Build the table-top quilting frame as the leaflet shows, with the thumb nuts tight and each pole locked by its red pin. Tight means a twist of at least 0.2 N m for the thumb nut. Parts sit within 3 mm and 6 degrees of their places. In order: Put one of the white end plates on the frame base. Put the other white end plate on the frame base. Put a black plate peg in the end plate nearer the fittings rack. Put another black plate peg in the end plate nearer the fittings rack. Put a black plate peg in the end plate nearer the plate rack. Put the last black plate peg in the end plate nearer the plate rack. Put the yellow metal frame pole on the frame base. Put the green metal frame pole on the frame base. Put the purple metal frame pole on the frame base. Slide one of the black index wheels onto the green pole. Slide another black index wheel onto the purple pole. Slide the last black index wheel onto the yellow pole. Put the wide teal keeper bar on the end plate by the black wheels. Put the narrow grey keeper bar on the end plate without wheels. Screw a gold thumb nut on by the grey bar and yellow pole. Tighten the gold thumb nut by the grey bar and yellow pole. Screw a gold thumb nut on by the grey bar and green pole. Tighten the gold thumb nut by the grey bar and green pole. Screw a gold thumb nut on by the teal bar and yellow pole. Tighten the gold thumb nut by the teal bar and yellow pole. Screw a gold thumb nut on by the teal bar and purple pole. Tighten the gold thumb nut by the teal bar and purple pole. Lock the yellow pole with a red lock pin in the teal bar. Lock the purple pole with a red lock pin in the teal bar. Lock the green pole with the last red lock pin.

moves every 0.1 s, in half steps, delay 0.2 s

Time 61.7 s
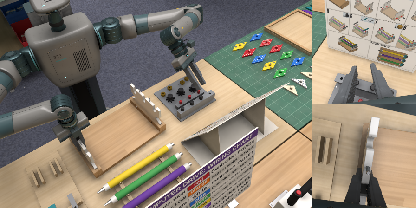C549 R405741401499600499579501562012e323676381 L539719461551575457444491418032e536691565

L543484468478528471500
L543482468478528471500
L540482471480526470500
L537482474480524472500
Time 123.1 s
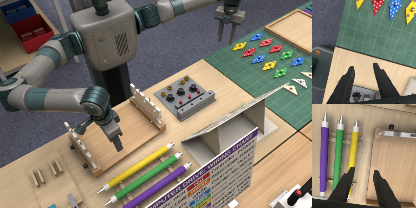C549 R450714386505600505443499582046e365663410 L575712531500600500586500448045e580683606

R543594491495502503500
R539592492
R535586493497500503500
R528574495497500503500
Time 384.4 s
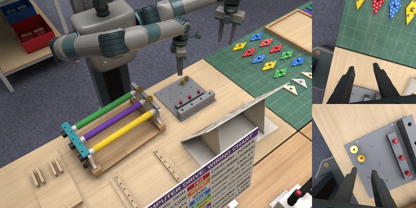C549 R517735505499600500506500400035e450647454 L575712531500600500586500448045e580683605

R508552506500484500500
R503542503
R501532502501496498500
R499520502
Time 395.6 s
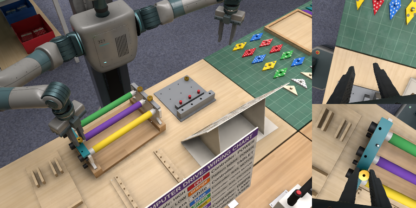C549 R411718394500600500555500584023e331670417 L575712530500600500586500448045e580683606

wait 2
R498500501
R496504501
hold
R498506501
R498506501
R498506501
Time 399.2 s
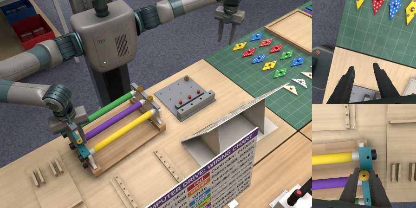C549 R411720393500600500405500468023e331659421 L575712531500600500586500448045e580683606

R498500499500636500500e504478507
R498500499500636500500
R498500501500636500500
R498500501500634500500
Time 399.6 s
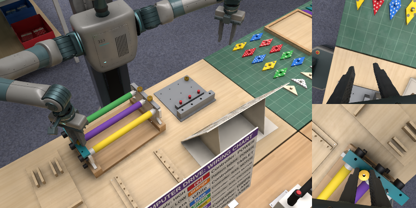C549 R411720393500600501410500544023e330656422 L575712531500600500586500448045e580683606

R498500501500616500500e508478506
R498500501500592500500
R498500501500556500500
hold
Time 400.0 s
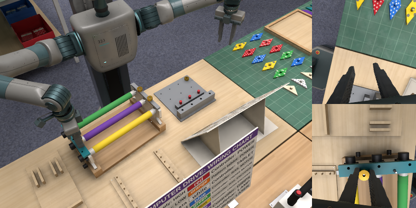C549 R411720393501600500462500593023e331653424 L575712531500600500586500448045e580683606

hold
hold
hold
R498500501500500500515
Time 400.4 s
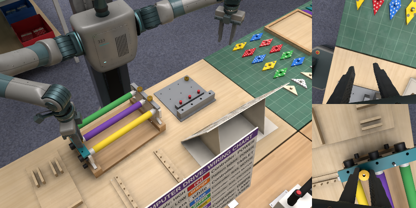C549 R411720393501600500479500598023e331651424 L575712531500600500586500448045e580683606

R498500501500500500511
hold
hold
hold
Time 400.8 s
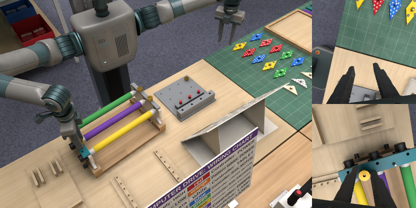C549 R411720393501600500479500598034e331651424 L575712530500600500586500448045e580683606

hold
R498498501500478500500
R498500501500454500500
R498500501500418500500
R498500501500392500500
R497500503498374501500e502518491
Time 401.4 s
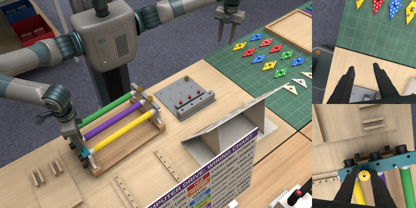C549 R411720393500600500470500595034e331652424 L575712531500600500586500448045e580683606

R499498502498366501500
R497498503500364500500
R499498502500364500500
R498498501499364498500e500518492
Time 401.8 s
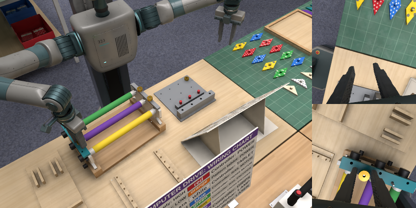C549 R411721393500600500417500556034e331655423 L575712530500600500586500448045e580683606

R498500501499364498500
R498498501500364500500
R499498502500364500500
R498498501500364500500e504516493
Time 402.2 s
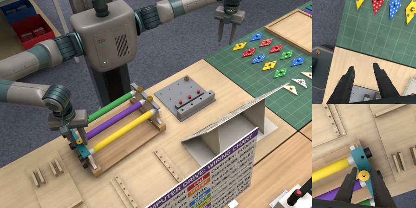C549 R411720393500600500402500482034e330658422 L575712530500600500586500448045e580683606

R498498501500364500500
R498498501500364500500
R498498501500364500500e502516493
R498500501500362500500
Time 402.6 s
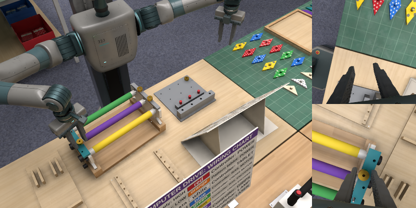C549 R411720393500600500443500418034e330661420 L575712530500600500586500448045e580683606

R499500502500362500500
R499500502500364500500e503514495
R499498502500364500500
R498498501500364500500
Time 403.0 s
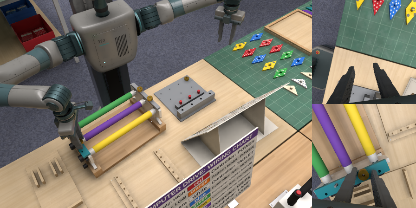C549 R411720393500600500519500402034e330664419 L575712531500600500586500448045e580683606

R498498501500364500500e504514493
R498498501500364500500
R499498502500364500500
R499498502500364500500e505512495
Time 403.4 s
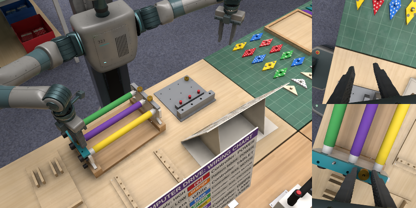C549 R411720393500600500582500443034e331667419 L575712531500600500586500448045e580683606

R499498502500362500500
R498498501500362500500
R498498501500366500500e507512494
R498498501500386500500
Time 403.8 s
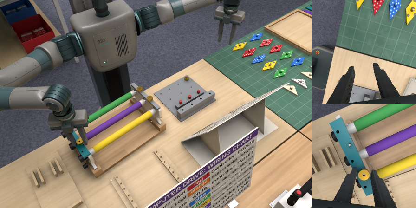C549 R411720393500600500598500518034e331669418 L575712531500600500586500448045e580683606

R499500502500410500500
R499498502500444500500
hold
hold
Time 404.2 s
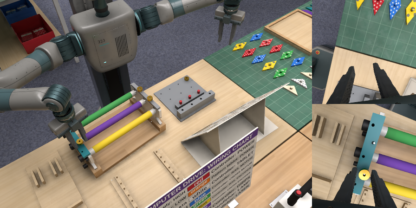C549 R411720393500600500565500576034e331671417 L575712530500600500586500448045e580683606

hold
hold
R498500501500500500466
hold
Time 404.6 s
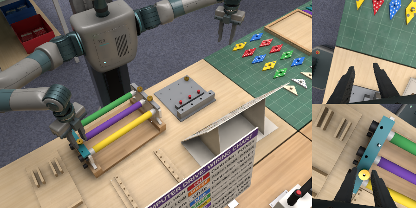C549 R411720393500600500555500584034e331672417 L575712531500600500586500448045e580683606

hold
hold
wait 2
R498500501500522500500
R499498502500548500500
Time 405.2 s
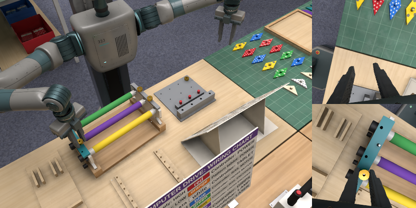C549 R411720393500600500555500584023e331672417 L575712531500600500586500448045e580683606

R499500502500582500500e501488502
R499500502500608500500
R499500502500626500500
R498500501500634500500e501486504
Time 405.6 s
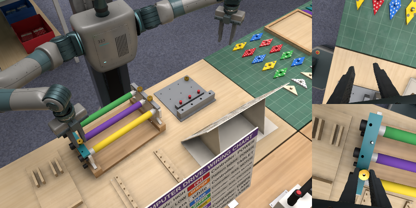C549 R411720393500600500577500564023e331671417 L575712530500600500586500448045e580683606

R498500501500636500500
R498498501500636500500
R500498500500636500500e501484504
R501498502500636500500
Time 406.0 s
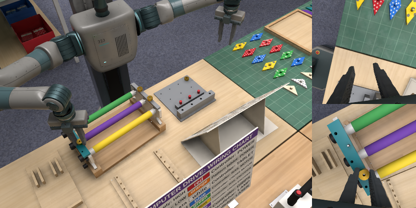C549 R411720393500600500600500493023e331668418 L575712531500600500586500448045e580683606

R501498502500638500500
R501500502500638500500e501484504
R500500500500638500500
R500500500500636500500
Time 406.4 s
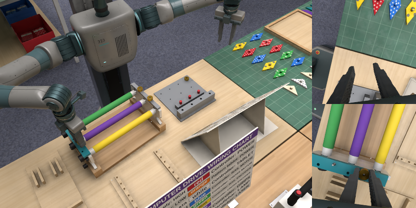C549 R411720393500600500566500424023e331666419 L575712530500600500586500448045e580683606

R500500500500636500500e503484505
R499500498500636500500
R499500498500636500500
R499500498500636500500e502482506
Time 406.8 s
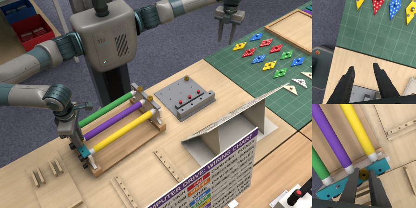C549 R411720394500600500493500400023e331664419 L575712531500600500586500448045e580683606

R499500498499638498500
R499500498499638498500
R499500498500638500500e503480505
R499500498500636500500
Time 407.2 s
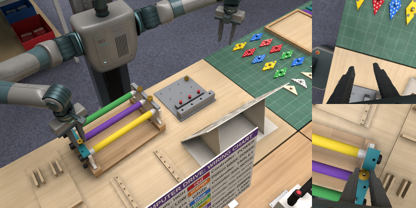C549 R411720394500600501425500434023e331661421 L575712531500600500586500448045e580683605

R499500498498636501500
R499500498498636501500
R499500498498636501500e506478507
R499498498500638500500
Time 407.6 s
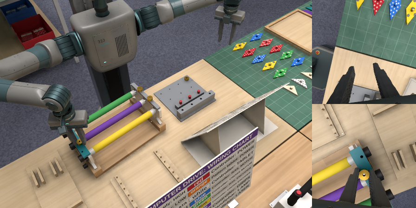C549 R411720394500600501400500507023e330658422 L575712531500600500586500448045e580683606

R499498498500638500500
R498500499500634500500e508474508
R498500499500614500500
R498500501501590502500
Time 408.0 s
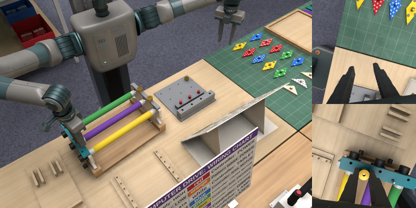C549 R411720394501600500435500576023e331655423 L575712531500600500586500448045e580683606

R498500501501556502500
hold
R498500501500510500500
hold
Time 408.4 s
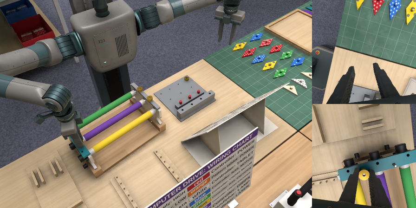C549 R411720393500600500478500597023e331652424 L575712531500600500586500448045e580683606

hold
hold
R498500501500500500515
R498500501500500500511
hold
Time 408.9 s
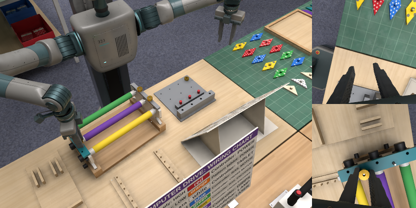C549 R411720393500600500480500598023e331651424 L575712531500600500586500448045e580683606

hold
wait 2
R498498501500478500500
R498498501500452500500
R498498501500418500500
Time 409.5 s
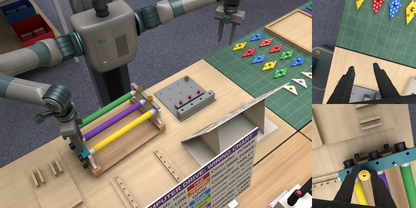C549 R411720393500600500480500598034e331651424 L575712531500600500586500448045e580683606

R499498502500392500500
R497500503500374500500e500518492
R497498503499366498500
R496500501499364498500
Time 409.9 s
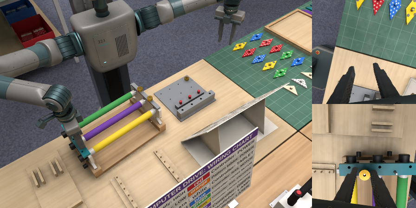C549 R411720393500600501444500583034e331654423 L575712531500600500586500448045e580683606

R498498501499364498500
R500498500500364500500e504518491
R500498500498364501500
R498498501498364501500
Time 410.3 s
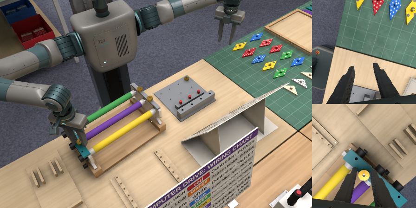C549 R411720393500600501402500521034e330657422 L575712531500600500586500448045e580683606

R498500501499364498500e500516494
R496500501500362500500
R496500501500362500500
R498498501500364500500
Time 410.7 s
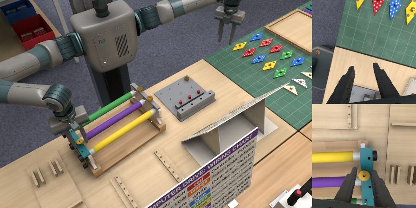C549 R411720393500600500416500446034e330660421 L575712531500600500586500448045e580683606

R498498501500364500500e502516493
R498498501500364500500
R499498502500364500500
R499500502500364500500e502514493
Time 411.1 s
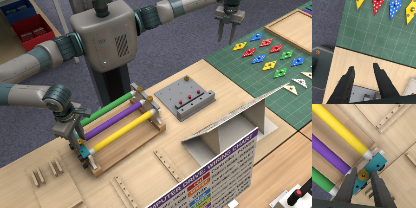C549 R411720393500600500479500402034e330663420 L575712530500600500586500448045e580683606

R499500502500364500500
R499500502500364500500
R499500502500364500500e505514495
R498500501500364500500
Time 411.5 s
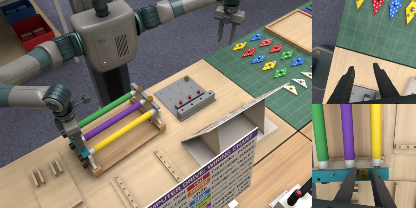C549 R411720393500600500554500416034e330665419 L575712530500600500586500448045e580683606

R498500501500362500500
R498498501500362500500e505512495
R499498502500364500500
R499498502500364500500
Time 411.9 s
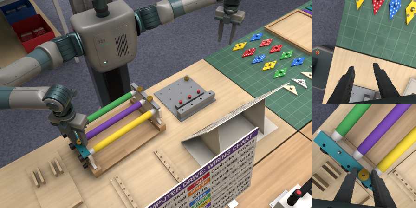C549 R411720393500600500598500479034e331668418 L575712531500600500586500448045e580683606

R499498502500368500500
R498498501500384500500e505510495
R498500501500410500500
R498498501500444500500
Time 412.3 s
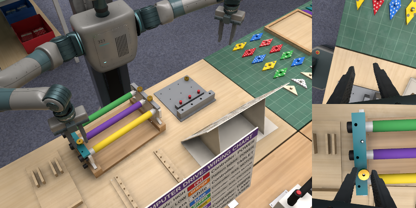C549 R411720393500600500584500554034e331671417 L575712531500600500586500448045e580683606

hold
hold
hold
hold
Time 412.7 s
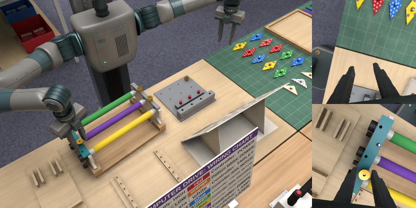C549 R411720393500600500556500583034e331671417 L575712531500600500586500448045e580683606

R499500502500500500466
hold
hold
hold
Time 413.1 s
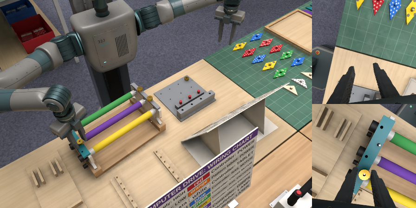C549 R411720393500600500555500584023e331671417 L575712531500600500586500448045e580683606

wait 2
R498498501500522500500
R498498501500548500500
R498498501500582500500e501490502
R498498501500608500500
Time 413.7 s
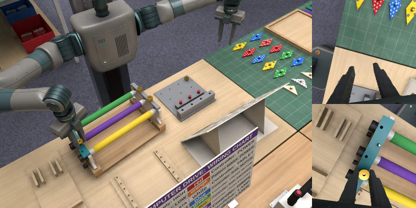C549 R411720393500600500557500582023e331671417 L575712531500600500586500448045e580683606

R499498502500626500500
R499498502500634500500e501486504
R499498502500636500500
R499498502500636500500
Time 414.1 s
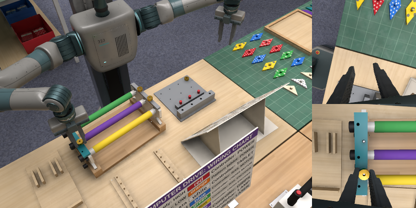C549 R411720393500600500591500541023e331670417 L575712531500600500586500448045e580683606

R501498502500636500500e501486504
R500500500500636500500
R500500500500636500500
R500500500499636498500e501484504
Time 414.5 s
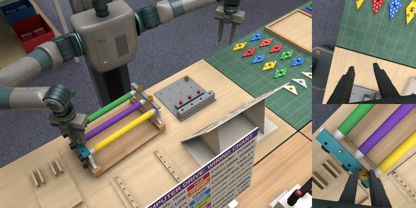C549 R411720393500600500593500464023e331668418 L575712531500600500586500448045e580683606

R500500500500638500500
R500500500500638500500
R502500499500638500500e503484505
R502500499500636500500
